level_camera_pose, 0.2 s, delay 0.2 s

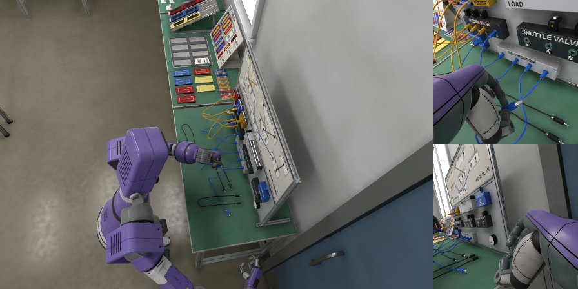R 268 1456 237, -26 50 82, 72 -47 51, 12, tips 18 28 106, 18 66 108, 6 43 74, -10 40 66. L 124 1425 724, 20 95 -23, -32 -16 -93, 1, tips 18 -35 106, 20 -55 108, 7 -46 63, -10 -43 55. Base. Camera 1576, 7 85 52, 100 -8 0
R567864309474550582572453551012t500500500i500500500m500500500r500500500 L531856431520595477468484407001t500500500i500500500m500500500r500500500 B500500500

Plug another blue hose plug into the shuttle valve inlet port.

Rm500500499r500500499 L540855442525593474492475403000t501490495i501509495m500500499
